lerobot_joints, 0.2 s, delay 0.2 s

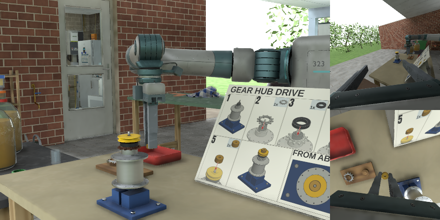R joints 97 65 -90 108 -85 95 -97, 549 -409 115, -1 0 -100, 64 77 -1, 24. L joints 43 42 7 87 -67 87 -42, 652 355 302, 35 -93 -10, -93 -35 4, 128. Torso joints 602. Base. Camera 1398 176 333, -84 -53 -12, -53 85 -1
{"right_j1.pos": 97.2, "right_j2.pos": 64.9, "right_j3.pos": -90.3, "right_j4.pos": 107.9, "right_j5.pos": -85.2, "right_j6.pos": 95.2, "right_j7.pos": -96.8, "right_grip.pos": 19, "left_j1.pos": 43.5, "left_j2.pos": 42.0, "left_j3.pos": 7.3, "left_j4.pos": 86.7, "left_j5.pos": -66.8, "left_j6.pos": 87.5, "left_j7.pos": -42.0, "left_grip.pos": 100, "t1.pos": 601.7, "forward.pos": 0.0, "left.pos": 0.0, "turn_left.pos": 0.0}

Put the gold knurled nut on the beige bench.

{"right_j1.pos": 89.5, "right_j2.pos": 65.2, "right_j3.pos": -93.0, "right_j4.pos": 108.6, "right_j5.pos": -91.2, "right_j6.pos": 86.9, "right_j7.pos": -78.5, "right_grip.pos": 0, "left_j1.pos": 43.5, "left_j2.pos": 42.0, "left_j3.pos": 7.3, "left_j4.pos": 86.7, "left_j5.pos": -66.8, "left_j6.pos": 87.4, "left_j7.pos": -42.0, "left_grip.pos": 100, "t1.pos": 601.6, "forward.pos": 0.0, "left.pos": 0.0, "turn_left.pos": 0.0}
